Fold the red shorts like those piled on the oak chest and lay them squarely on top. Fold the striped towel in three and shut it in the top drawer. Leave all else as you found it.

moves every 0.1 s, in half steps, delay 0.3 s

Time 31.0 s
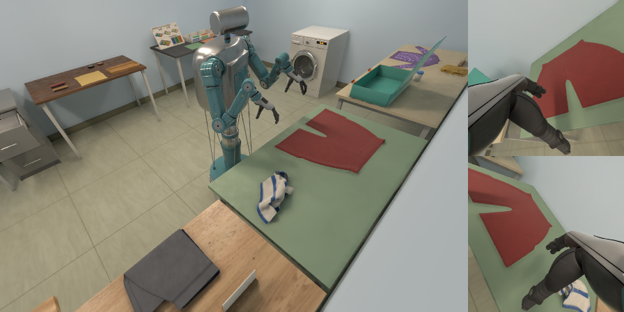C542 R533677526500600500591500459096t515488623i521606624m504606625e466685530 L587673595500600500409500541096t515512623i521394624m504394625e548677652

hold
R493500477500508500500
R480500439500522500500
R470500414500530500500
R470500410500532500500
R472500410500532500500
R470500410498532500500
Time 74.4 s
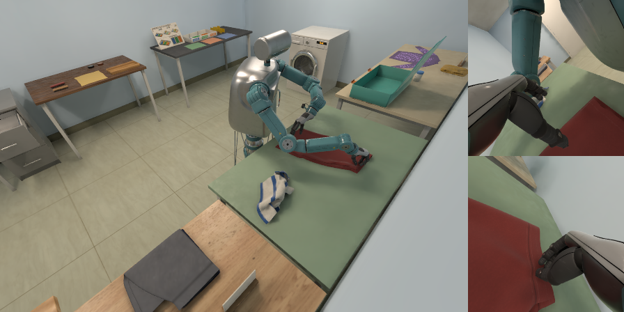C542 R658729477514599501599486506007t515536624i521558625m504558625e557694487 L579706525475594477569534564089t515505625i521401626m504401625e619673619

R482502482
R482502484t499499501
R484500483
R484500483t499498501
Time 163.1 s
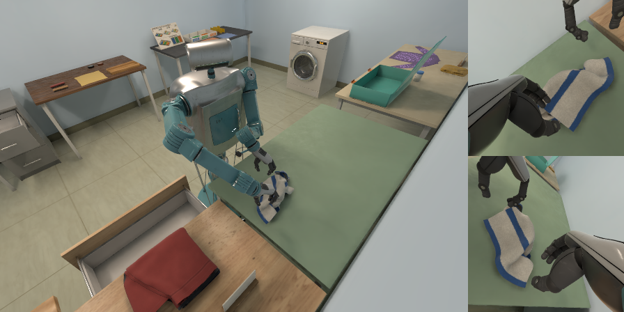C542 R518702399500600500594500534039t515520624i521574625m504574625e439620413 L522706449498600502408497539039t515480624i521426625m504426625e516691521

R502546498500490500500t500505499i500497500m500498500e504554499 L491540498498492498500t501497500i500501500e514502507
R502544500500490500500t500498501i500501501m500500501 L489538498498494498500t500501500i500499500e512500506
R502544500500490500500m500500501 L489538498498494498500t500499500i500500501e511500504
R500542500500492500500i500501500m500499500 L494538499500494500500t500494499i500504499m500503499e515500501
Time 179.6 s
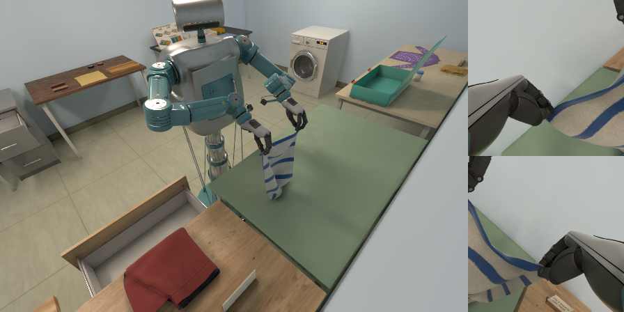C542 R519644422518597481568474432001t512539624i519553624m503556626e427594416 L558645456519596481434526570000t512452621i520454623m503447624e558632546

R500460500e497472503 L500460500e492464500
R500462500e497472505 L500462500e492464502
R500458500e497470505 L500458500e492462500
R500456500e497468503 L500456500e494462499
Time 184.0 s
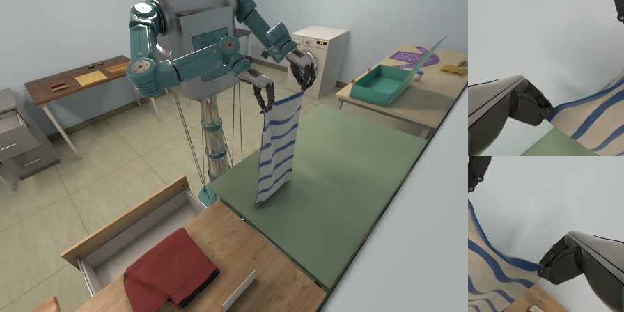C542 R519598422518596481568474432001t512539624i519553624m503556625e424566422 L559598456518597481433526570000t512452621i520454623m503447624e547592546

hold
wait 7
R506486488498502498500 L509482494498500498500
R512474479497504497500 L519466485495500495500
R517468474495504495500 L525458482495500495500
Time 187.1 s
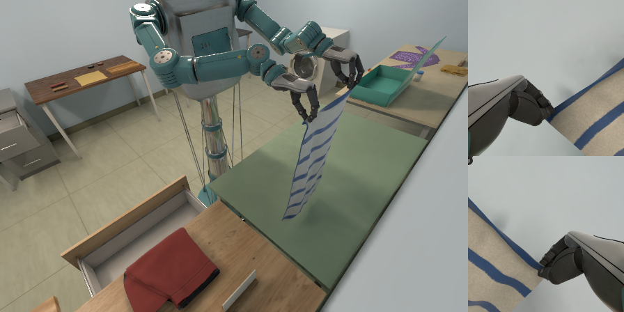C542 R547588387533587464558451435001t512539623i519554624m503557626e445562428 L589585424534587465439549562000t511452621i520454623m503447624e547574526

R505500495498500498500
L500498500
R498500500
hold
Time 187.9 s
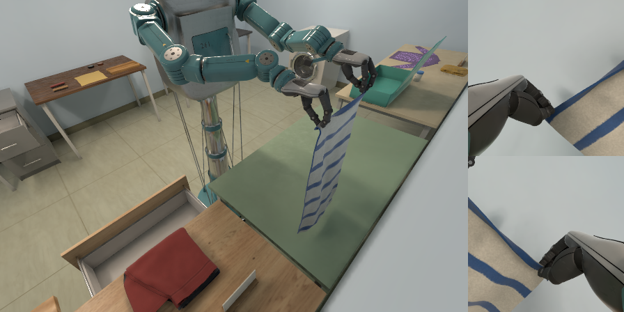C542 R552588381535585461557447437001t512539623i519554625m503557626e449561430 L594585419536585462441553561000t511451621i520454623m503447624e546570522

hold
hold
hold
hold
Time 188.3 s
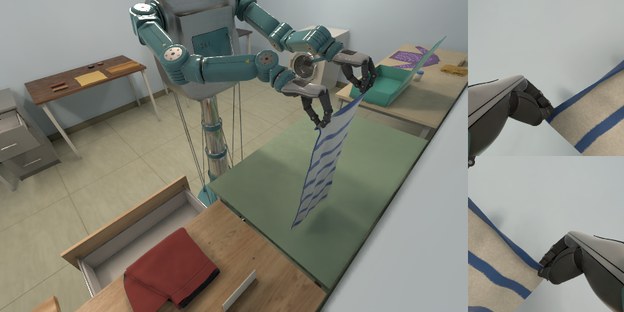C542 R552588381535585461557447437001t512539623i519554625m503557626e449561430 L594585419536585462441553561000t511451621i520454623m503447624e546570522

hold
hold
hold
hold
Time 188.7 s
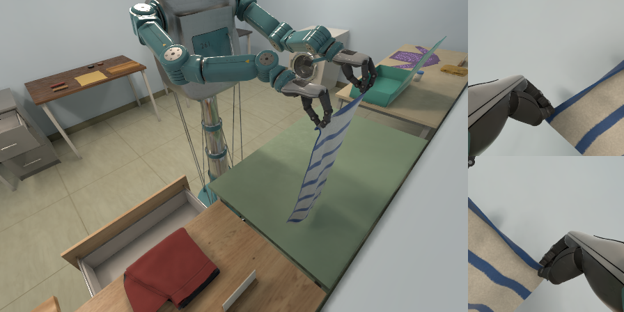C542 R552588381535585461557447437001t512539623i519554625m503557626e449561430 L594585419536585462441553561000t511451621i520454623m503447624e546570522

hold
hold
hold
hold
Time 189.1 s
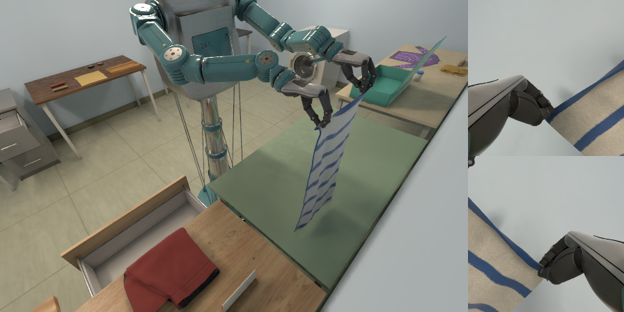C542 R552588381535585461557447437001t512539623i519554625m503557626e449561430 L594585419536585462441553561000t511451621i520454623m503447624e546570522

hold
hold
hold
R498512500 L498514502
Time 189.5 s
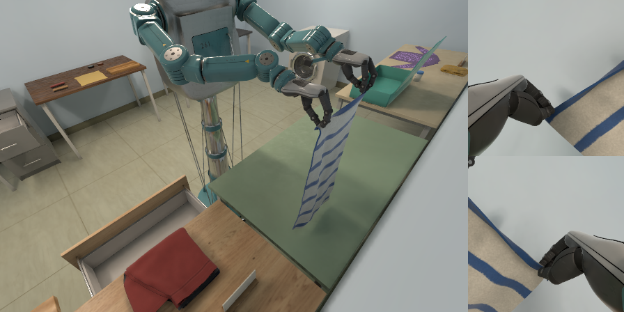C542 R552588381535585461557447437001t512539623i519554625m503557626e449561430 L594585419536585462441553561000t511451621i520454623m503447624e546570522

R497524503 L497526505
R497530503500502500500e497512503 L497532505
R495526505e496508499 L497532507
R487526513 L489528515502500500500e506518517
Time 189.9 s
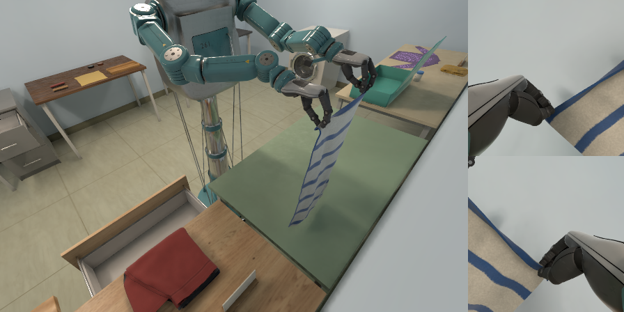C542 R552590381535585461557448437001t512539623i519554625m503557626e449562431 L594587419536585462441553561000t511451621i520454623m503447624e546572523

R478524521502500502500 L481524523504500501500
R475522526503500503500 L476522528505500503500
R473522527503500503500 L474524528503500503500
R474524528505500503500 L476522528503500503500
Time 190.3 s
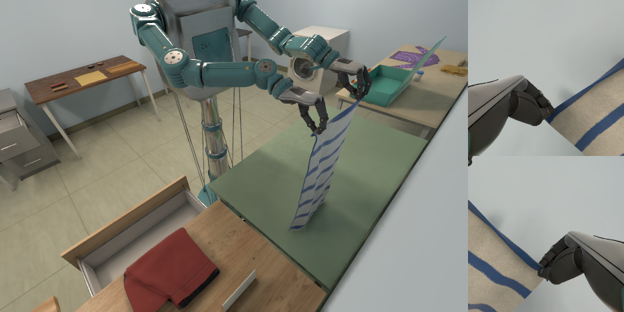C542 R550596383535585461557448436001t512539623i519554625m503557626e446565430 L592593421536585462441552562000t511451621i520454623m503447624e546576526

R475524526505500503500 L476522528503500503500
R475522526503500503500 L476522528505500503500
R476522528503500503500 L476524528505500505500
R476522528505500505500 L475522526505500505500
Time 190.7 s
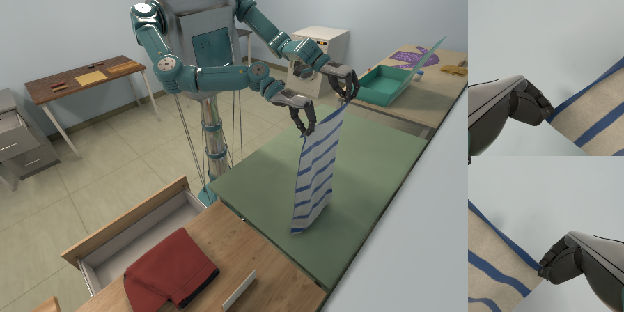C542 R544601390533587463558451435001t512539623i519554624m503557626e440569429 L587598427534587464440549563000t511451621i520454623m503447624e546583532

R476522528505500505500 L476522528505500503500
R474522528505500505500 L476522528505500503500
R474522528505500505500e480506494 L474522528505500505500
R474520528505500505500 L474520528503500505500
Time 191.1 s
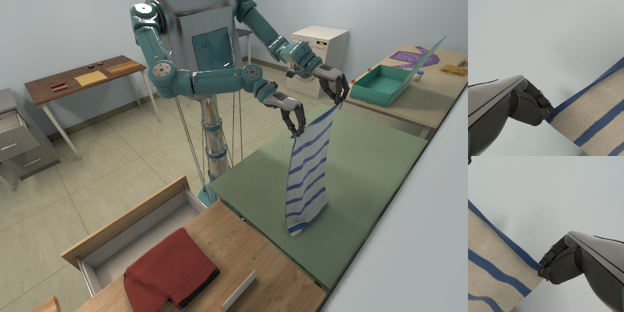C542 R539606396530589466559454434001t512539623i519554624m503557626e435572428 L581603434532589467438546564000t511451621i520454623m503447624e546588537

R475520526 L476522528505500505500
R476522528505500503500 L476522528505500505500
R475524526505500505500 L474522528505500505500e499512525
R474522528505500505500 L474522528505500505500
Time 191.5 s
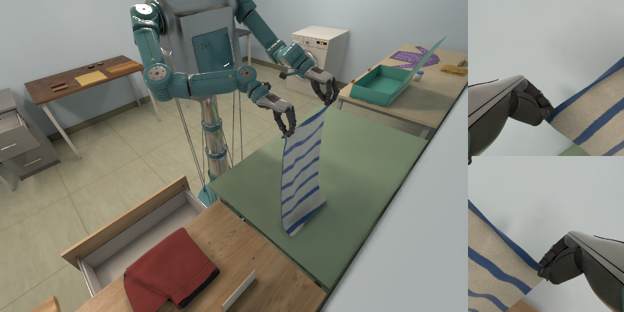C542 R533610402528591469560458432001t512539624i519553624m503557626e431574427 L576607440529591470437542565000t511452621i520454623m503447624e545592542

R474522528505500505500 L476520528
R474522528505500505500 L474522528505500503500
R474520528505500505500 L474522528505500505500i500512494
R476522530505500505500 L476522528505500505500
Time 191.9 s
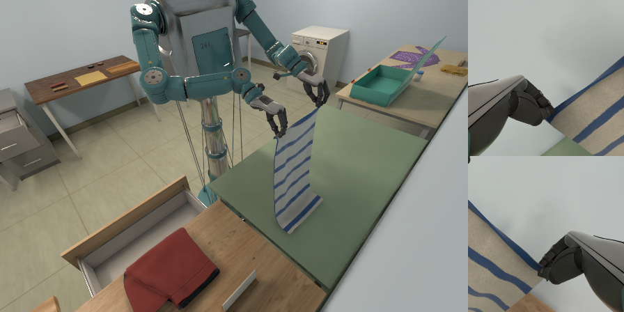C542 R528615408525593472562462431001t512539624i519553624m503557626e427577428 L570612446526593473436537567000t511452621i520454623m503447624e544595548

R476522528e488506501 L476522530505500505500
R474522528503500505500 L476522530505500505500
R473520527505500505500 L476522528505500505500
R476520528505500505500 L474522528505500505500
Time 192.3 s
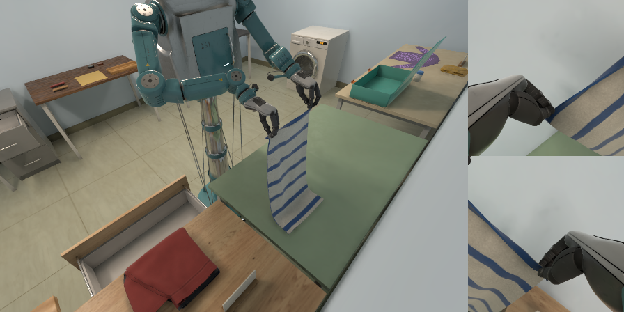C542 R522620415522594475563467430001t512539624i519553624m503556626e423579428 L565617452523594476435533568000t512451621i520454623m503447624e542599553

R476520528505500505500 L474522528505500503500
R474522528505500505500 L476522528505500503500
R475520524505500503500 L477520526503500505500
R485514516 L487512515e501502512
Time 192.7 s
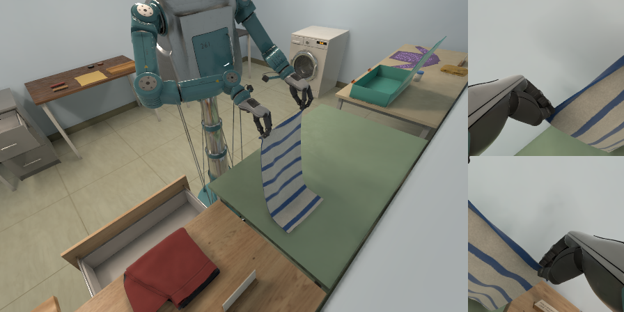C542 R517625421519596478564471429001t512539624i519553624m503556626e420581429 L559622459520596479434529569000t512452621i520454623m503447624e540602558

L495504505
hold
L502500500502500500500
hold
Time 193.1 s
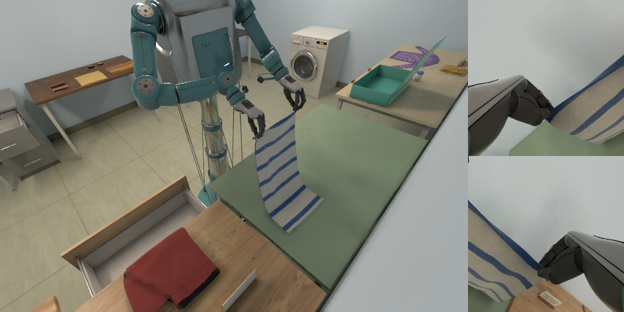C542 R512628425517597481564474428001t512539624i519553624m503556625e418583430 L555625463518597481433526570000t512452621i520454623m503447624e540603561

hold
hold
hold
L500500500
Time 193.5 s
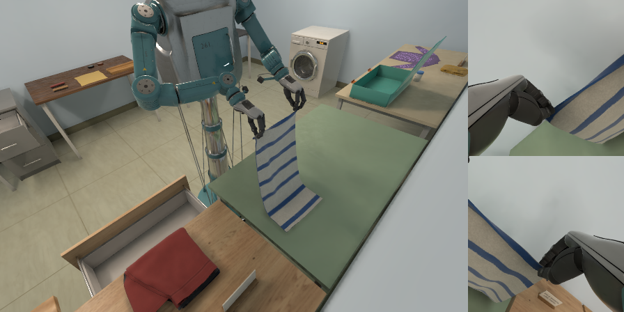C542 R513628425517597481564474428001t512539624i519553624m503556625e418583430 L555625463518597482433526570000t512452621i520454623m503447624e540603560

hold
hold
hold
hold
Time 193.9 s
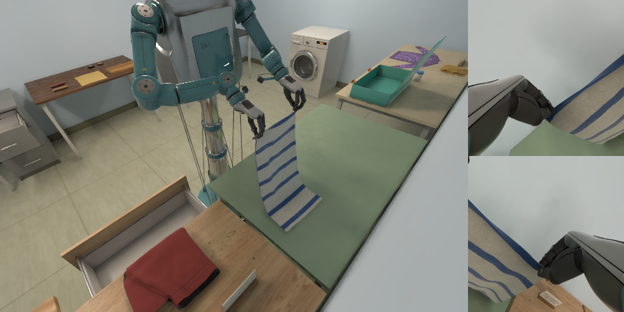C542 R513628425517597481564474428001t512539624i519553624m503556625e418583430 L555625463518597482433526570000t512452621i520454623m503447624e540603560

hold
L500502500
R498508502e497520507 L500508500e490516500
R498520502e496544517 L500518500e479532499
R498532502e495562522 L500528502e477546499
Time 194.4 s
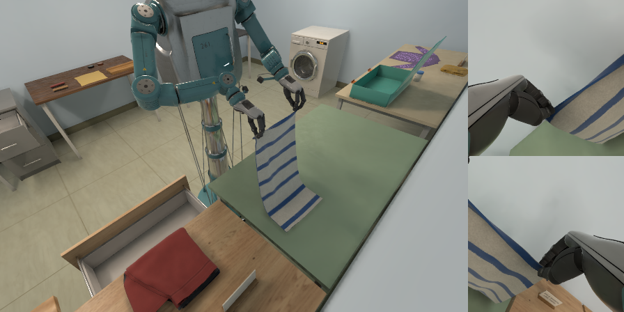C542 R513628425517597481564474428001t512539624i519553624m503556625e418583430 L555625463518597482433526570000t512452621i520454623m503447624e540603560

R500540500e495570524 L500540502e477552499
R500548498e496574526 L500550500e475556499
R500554498e496572526 L502554500e475554499
R500548500e497566521 L500548500e481552498
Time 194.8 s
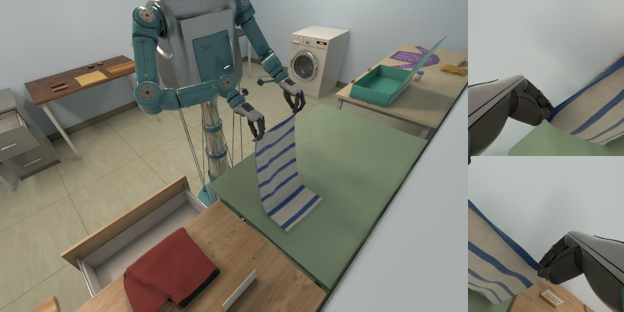C542 R512633426517597481564474428001t512539624i519553624m503556625e417594434 L555630463518597482433525570000t512452621i520454623m503447624e535612560

R500542500e500560516 L500542500e485550499
R500540500e499556515 L500540500e487548497
R500540500e501554512 L500538500e489546498
R500540500e501554512 L500540500e489546498
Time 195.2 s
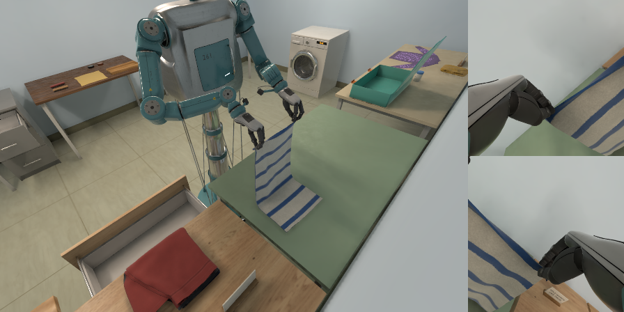C542 R512644425517597481564474428001t512539624i519553624m503556625e416609438 L555641463518597482433525570000t512452621i520454623m503447624e531623560

R500544500e501556514 L500542500e489546498
R500540500e501554512 L500540500e489546498
R500540500e501554512 L500540500e489546496
R500540500e501554512 L500542500e489546496
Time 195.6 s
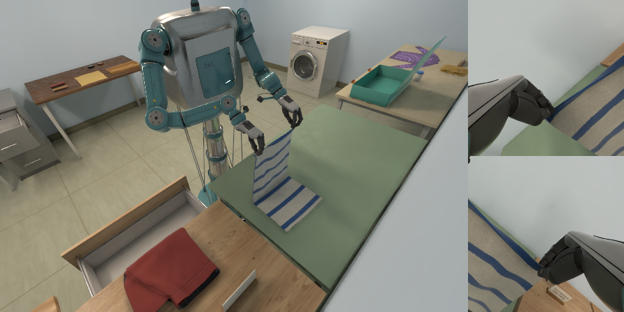C542 R512653426517597481564474428001t512539624i519553624m503556625e416621441 L555650463518597482433526570000t512452621i520454623m503447624e529633559

R500544500e502556516 L500544500e487548499
R498542500e501556514 L500540500e487546497
R500540500e502556516 L500542500e487548497
R500540500e504558518 L500542500e487548497
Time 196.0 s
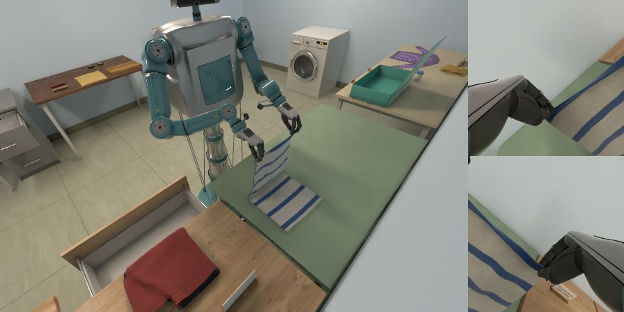C542 R513662425517597481564474428001t512539624i519553624m503556625e416633444 L555659463518597482433526570000t512452621i520454623m503447624e526643559

R500540500e504558520 L500540500e485548495
R500536500e505558521 L500534500e484548493
R500526500e506554519 L500526502e486544491
R500516500e507538521 L500514500e484528491
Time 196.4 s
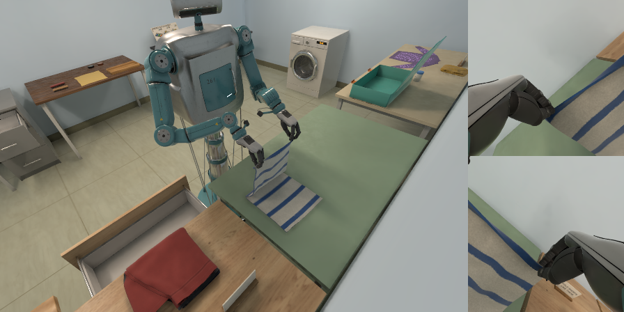C542 R512671425517597481564474428001t512539624i519553624m503556625e416645448 L555668463518597482433526570000t512452621i520454623m503447624e523653558

Re504518518 Le487510495
R498500500
hold
hold
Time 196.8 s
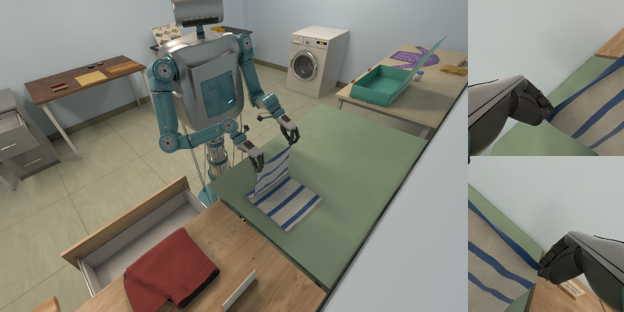C542 R513676425517597481564474428001t512539624i519553624m503556625e417653452 L555672463518597482433526570000t512452621i520454623m503447624e520660556

L500502500
hold
hold
hold
hold
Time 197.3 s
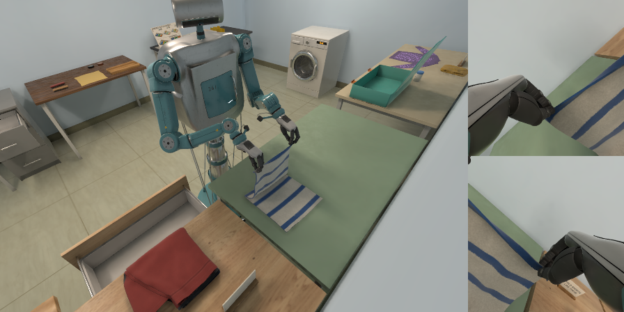C542 R512676426517597481564474428001t512539624i519553624m503556625e417653452 L555673463518597482433526570000t512452621i520454623m503447624e520660556

hold
hold
hold
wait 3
R490502512503502503500 L492502512503500503500e510500510
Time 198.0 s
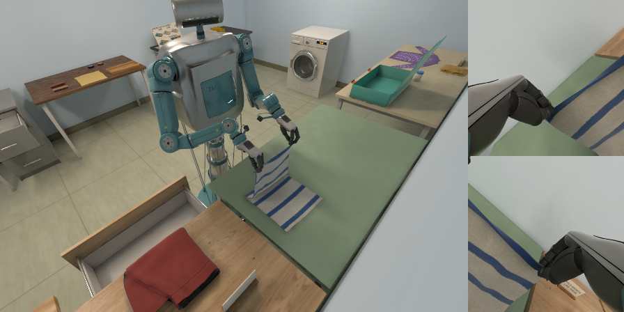C542 R512676426517597481564474428001t512539624i519553624m503556625e417653452 L555673463518597482433526570000t512452621i520454623m503447624e520660556

R482504522506502507500 L483504524505500505500e523498521
R480504529508502506500 L479504527506502507500e530494524
R478504530508502506500 L481504527508502508500e529494520
R478506530508502508500 L481506527508502508500e518496516
R478506528508502508500 L479506527508502506500
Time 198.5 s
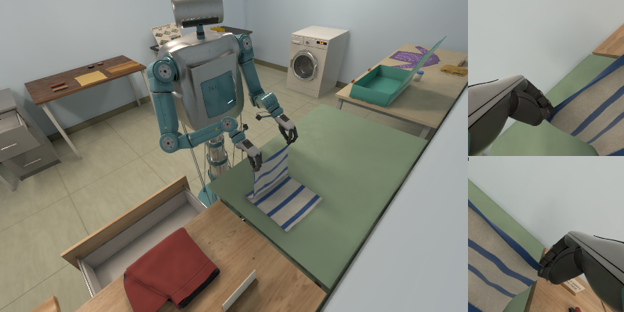C542 R509676430514598484564479426001t512539624i519553624m503556625e416654453 L552673467515598484433522571000t512451621i520454623m503447624e524659560

R479504527508502506500 L480506529508500506500
R479504527508502506500 L479504527508500506500
R479504527508500508500 L481504527508502506500
R479504527508500508500 L481506527508502508500
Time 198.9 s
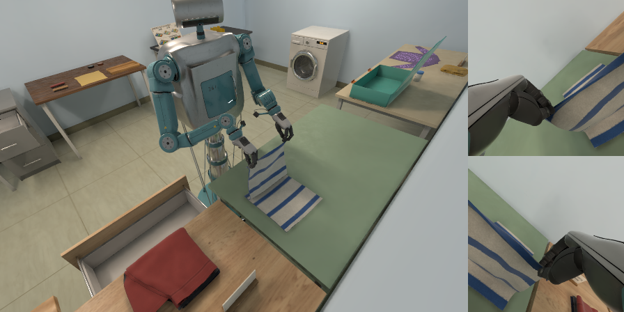C542 R505677436509599489564486424001t512539624i519553624m503556625e414655455 L548674474510599490433514573000t511451620i520454623m503447624e525659564

R478504528508502506500 L481506527508502508500
R478506528508502506500 L481506527508502506500
R479506527508502508500 L481506527508500506500
R479510527510500508500 L481508525510500508500
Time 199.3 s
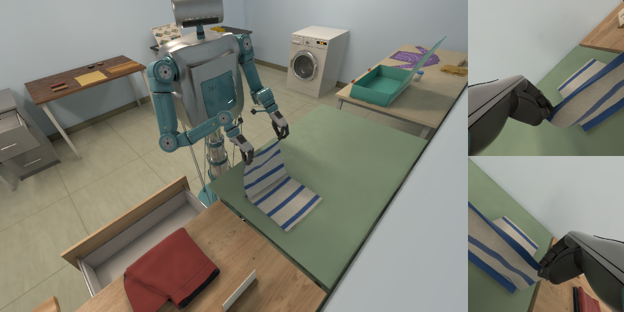C542 R500678442504600495564494423001t512539624i519553624m503556625e413656458 L543676480504600495433506574000t512451621i520454623m503447624e524660566

R479510525510500508500 L481510523510500508500
R477510524508500508500 L481510523508500508500
R479510525508500508500 L481510525508500508500
R479510527510500508500 L481510525510500508500
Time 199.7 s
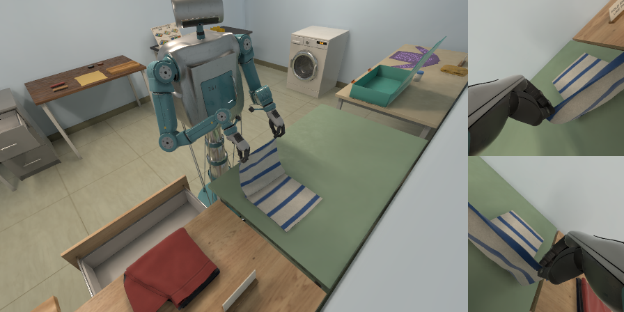C542 R495680448498600502564503423001t512538624i519553624m503556625e412657460 L539677485499600501433498574000t512451621i520454623m503447624e523660568

R479510527510500508500 L481512525510500508500
R481512523508500508500 L481512523508500506500
R485522516505500505500 L485520516505500505500
R492532508505500503500 L492532508505500503500
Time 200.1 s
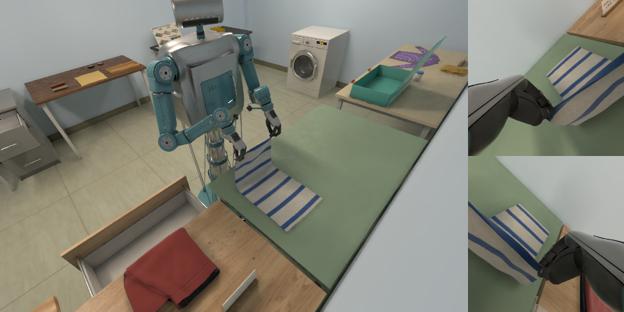C542 R490682454492599508563511423001t512538624i519553624m503556625e410658462 L534680491493599508434489574000t512451621i520454623m503447624e521661571

R495536503 L497538505505500503500
R497536503502500502500e488500501 L497538505
R497536505502500502500 L497536505500500502500
R497534505502500502500 L497534505500500502500
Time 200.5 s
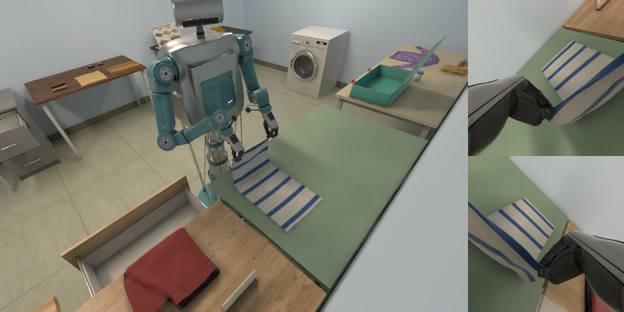C542 R488688457489599512563516424001t512538624i519553624m503556625e408659464 L532686493490599512434485574000t512451621i520454623m503447624e519662573

R497522503 L498522502
hold
hold
hold
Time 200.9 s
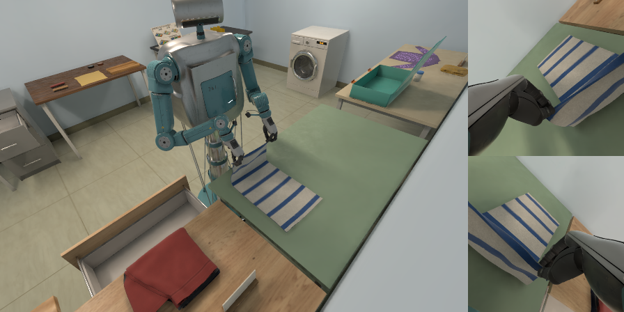C542 R487695458488598513563518424001t512538624i519553624m503556625e406659465 L531692494489599512434483573000t512451621i520454623m503447624e517662576

hold
hold
hold
hold
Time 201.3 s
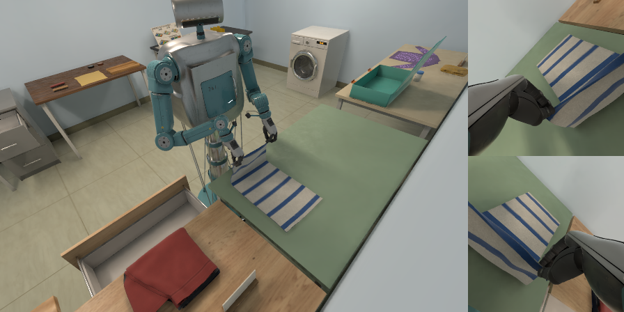C542 R487695458489598513563517424001t512538624i519553624m503556625e406659465 L531692494489599512434483573000t512451621i520454623m503447624e517662576

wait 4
R508508490 L510508492
R516516482 L518516482
R518520478 L519518477
R518520478 L518518478
R518520480 L518520478502500500500
R518520480 L520520479
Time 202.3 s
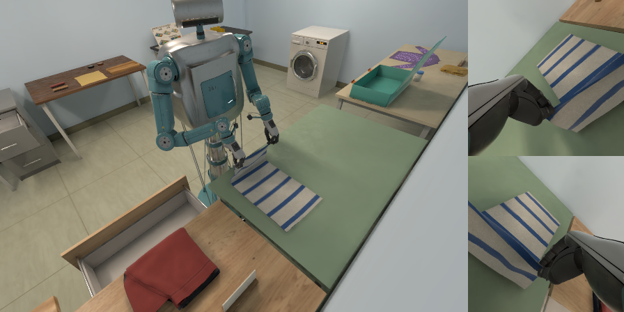C542 R490698455488598513563518424001t512538624i519553624m503556625e407659464 L534695491489599512434483573000t512451621i520454623m503447624e518662574

R518520480 L519520477
R518518480 L518520478
R518518480 L518518478
R518518480 L520518479e517494484
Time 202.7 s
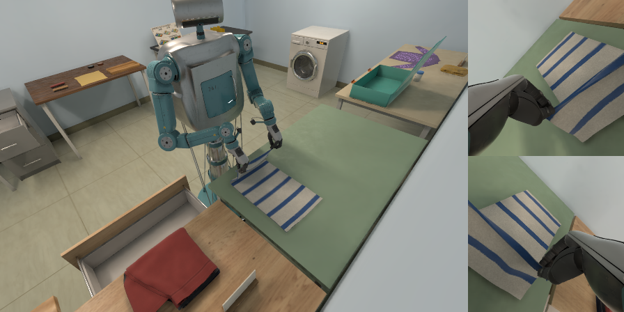C542 R494702450488598513563518424001t512538624i519553624m503556625e411659463 L538699486489598513434482573000t512451621i520454623m503447624e520661569

R518518480 L520520479m502509496e528490486
R518520480 L519522477e531488485
R518522480 L519522477500500502500e522490481
R518524478502500500500 L518526478e512494479
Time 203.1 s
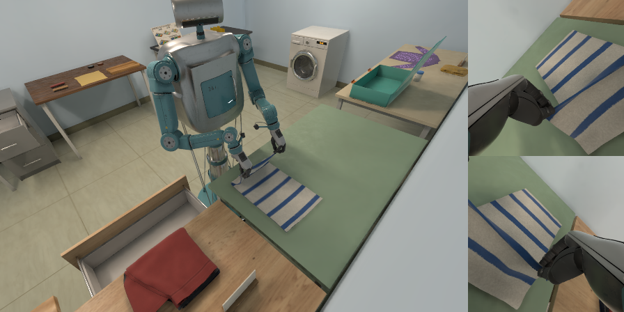C542 R498706446488598513563518424001t512538624i519553624m503556625e414658462 L542704481489598513434482573000t512451621i520454623m503447625e523660565

R518526478502500502500 L519528477e507494476
R518526478 L519528475500500502500e515490476
R518524480 L519528477e523486474
R518526480 L520528479e519486475
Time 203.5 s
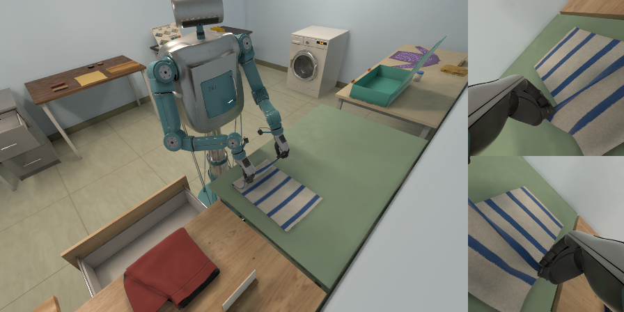C542 R501711441488598514563519425001t512538624i519553624m503556625e419658461 L546709476488598514434481573000t512451620i520454623m504447625e527658560

R518524478502500502500 L520528479500500500500
R516526478 L519528477502500502500
R518526478 L519528475
R516524480 L518526480
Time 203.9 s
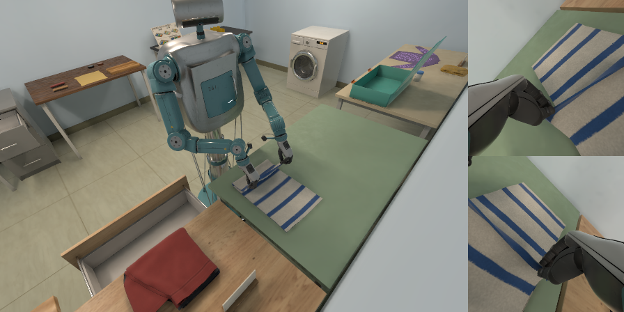C542 R505717437487598515563520425001t512538624i519553624m503556625e424656460 L550715471487598515434480573000t512451620i520454623m504447625e530655554

R510514488500500500500 L510516488
hold
hold
hold
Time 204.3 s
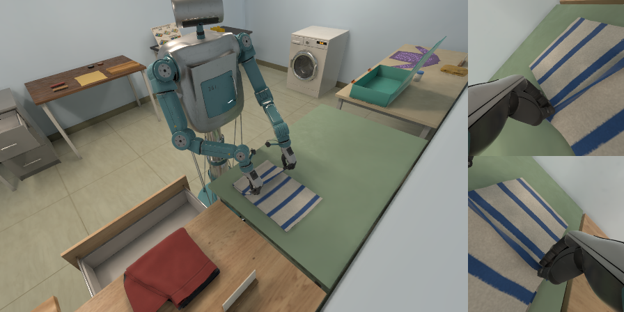C542 R508722433486598516563521425001t512538624i519553624m503556625e429655459 L554720467486598516435479573000t512451620i520454623m504447625e531653548

R503506495 L505506495
R508510490 L510514490
R510512488 L511516487
R508514488 L511516485
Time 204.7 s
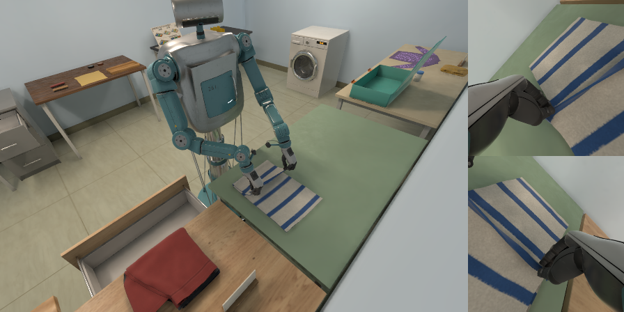C542 R508722432487598516563521425001t512538624i519553624m503556625e429655459 L554721467486598516435479573000t512451620i520454623m504447625e531653547

R508514488 L509516486
R510514488 L509516486
R508512490 L510516490
R506512492 L508512492
